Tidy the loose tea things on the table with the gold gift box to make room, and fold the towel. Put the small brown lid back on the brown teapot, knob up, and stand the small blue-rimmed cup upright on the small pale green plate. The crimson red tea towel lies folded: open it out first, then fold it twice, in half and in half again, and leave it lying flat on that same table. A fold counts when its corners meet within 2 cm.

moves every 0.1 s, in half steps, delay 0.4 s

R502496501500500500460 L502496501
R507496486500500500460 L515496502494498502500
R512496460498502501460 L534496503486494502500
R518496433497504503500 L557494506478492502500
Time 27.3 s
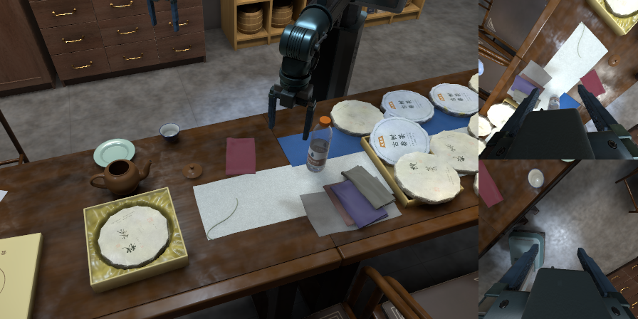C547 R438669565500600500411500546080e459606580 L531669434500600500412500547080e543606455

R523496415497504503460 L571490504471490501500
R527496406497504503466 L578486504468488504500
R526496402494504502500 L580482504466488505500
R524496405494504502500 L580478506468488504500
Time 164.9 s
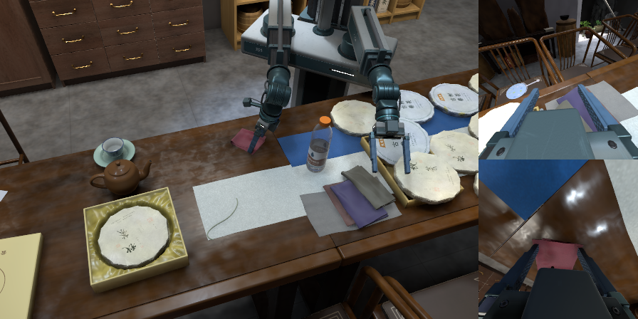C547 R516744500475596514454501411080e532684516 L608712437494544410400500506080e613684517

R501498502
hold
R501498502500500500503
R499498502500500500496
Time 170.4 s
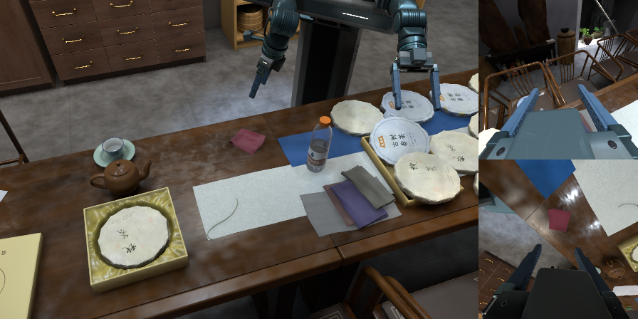C547 R515686500475596514454501411068e532626517 L608653436494544410400500506080e613626517

R496502491496500493500 L458532521517518479500
R494502487496500491500 L453536525519520476500
R494502487494500491500 L451536527519522476500
R495502489494500491500 L452536529519522478500
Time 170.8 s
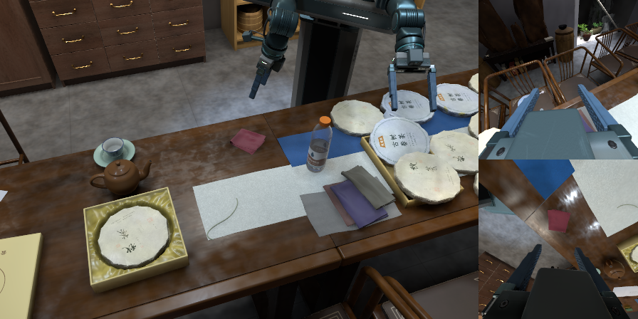C547 R515686499477596513454501411068e532626516 L605656437493547412401504510080e612626517

R495502489494500493500 L453536533519524478500
R494500487496500493500 L451534536519526478500
R494500487496500491500 L450532538520526480500
R495500489494500491503 L451530540518526483500
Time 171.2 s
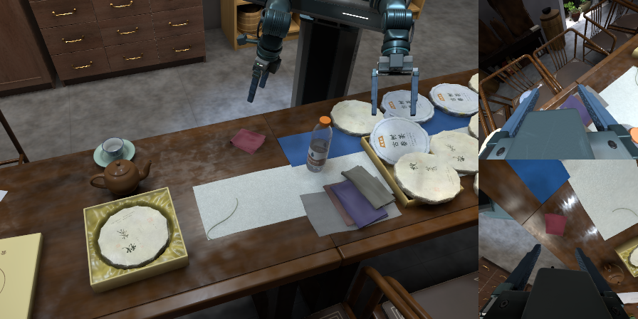C547 R514687496482598509454500411071e528626516 L595663442490560421405519526080e606626517

R495500489494500493500 L451530542518528483500
R495500489494500493500 L450528544518530483500
R494500487496500491500 L450526546517530485500
R494498487496500491500 L451524550517530487500
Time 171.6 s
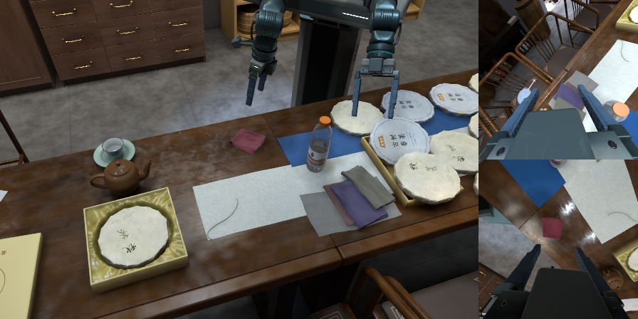C547 R513688493488599506454500411071e524626515 L585671450487572432415528545080e600626517

R494498487494500491500 L454522552517530487500
R495498489494500491504 L452520552515532488500
R495498489494500493500 L450518554516534490500
R497498488496500493500 L451516556516534492500
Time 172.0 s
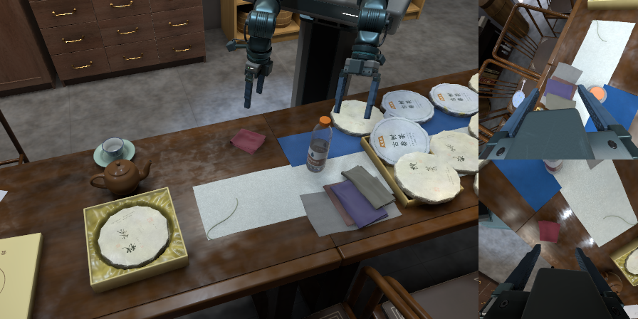C547 R512688490494600503454500411071e520626514 L575677459483581444431530566080e594626517

R496496486496500491500 L453514558514534492500
R494496487494500491500 L454512560515534494500
R495496489494500493500 L452510560515534494500
R495496489496500493503 L454508562514534496500
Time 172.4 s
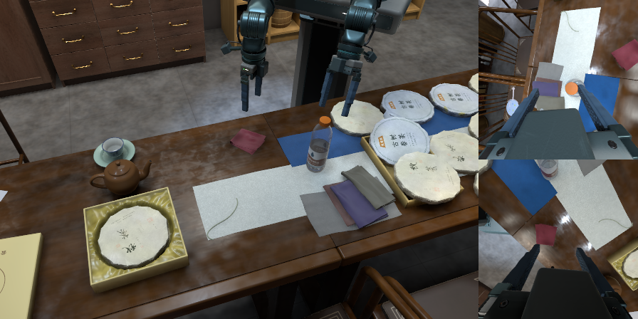C547 R511688487500600498454498411075e516626513 L565681470479589459451527583080e588626518

R496496486496500491500 L455506564514534498500
R495494489494500491500 L455504566514534498500
R495494489494500491500 L455502566513534501500
R495494489494498493500 L456500568513536503500
